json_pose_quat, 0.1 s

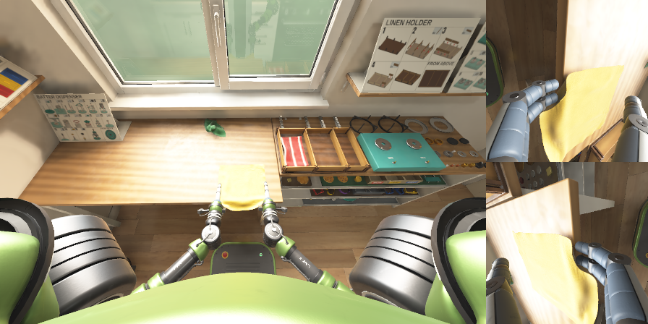R 376 -118 816, 56 0 -83, -83 1 -56, 98, tips 0 -94 135, 12 21 146, -12 21 146. L 367 120 816, 56 0 -83, 83 0 56, 98, tips 0 94 135, 12 -21 146, -12 -21 146. Base. Head 0 58. Camera 99 0 1651, 53 0 -85, 0 -100 0
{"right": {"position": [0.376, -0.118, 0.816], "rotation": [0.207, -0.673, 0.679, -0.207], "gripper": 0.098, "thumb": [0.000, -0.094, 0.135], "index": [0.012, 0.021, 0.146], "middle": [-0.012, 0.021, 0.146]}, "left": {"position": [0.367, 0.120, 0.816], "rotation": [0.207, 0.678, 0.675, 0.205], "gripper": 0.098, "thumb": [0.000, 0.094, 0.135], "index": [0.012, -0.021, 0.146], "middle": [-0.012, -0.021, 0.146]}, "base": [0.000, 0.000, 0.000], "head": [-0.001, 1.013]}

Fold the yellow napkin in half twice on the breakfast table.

{"right": {"position": [0.370, -0.117, 0.811], "rotation": [0.213, -0.671, 0.677, -0.213], "gripper": 0.070, "thumb": [0.000, -0.070, 0.145], "index": [0.012, 0.016, 0.146], "middle": [-0.012, 0.017, 0.146]}, "left": {"position": [0.361, 0.120, 0.812], "rotation": [0.213, 0.677, 0.673, 0.211], "gripper": 0.070, "thumb": [0.000, 0.070, 0.145], "index": [0.012, -0.016, 0.146], "middle": [-0.012, -0.017, 0.146]}}
